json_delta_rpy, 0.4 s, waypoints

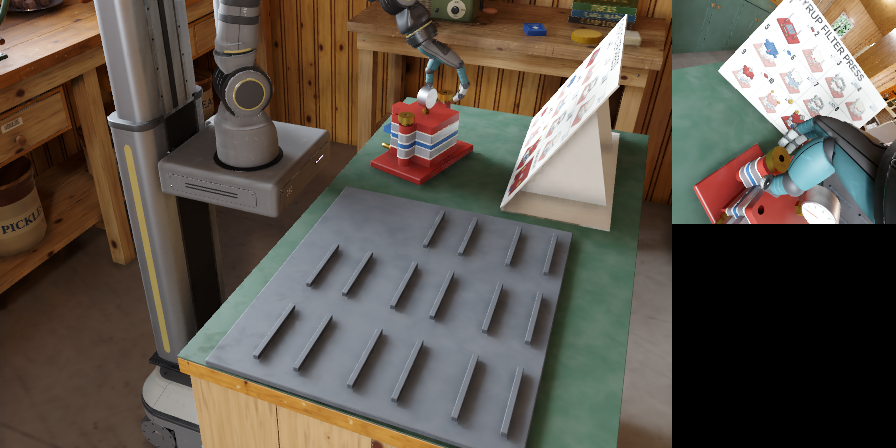R 436 174 127, -1 -1 -100, 100 -5 -1, 43, tips 13 12 104, 18 68 105, 4 67 105. Base. Camera 728 -1112 657, -32 77 -55, 92 38 -1

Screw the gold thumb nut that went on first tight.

{"arm": {"position": {"x": -0.3, "y": -1.3, "z": -0.6}, "rotation": {"roll": 0.2, "pitch": -0.2, "yaw": 40.4}, "grip": 0.55, "thumb": {"thumb_x": 0.2, "thumb_y": 0.3, "thumb_z": 0.0}, "index": {"index_x": 0.4, "index_y": 0.7, "index_z": -0.4}, "middle": {"middle_x": -0.9, "middle_y": 0.9, "middle_z": -0.3}}, "base": {"forward": 0.0, "left": 0.1, "turn_left": 0.0}}
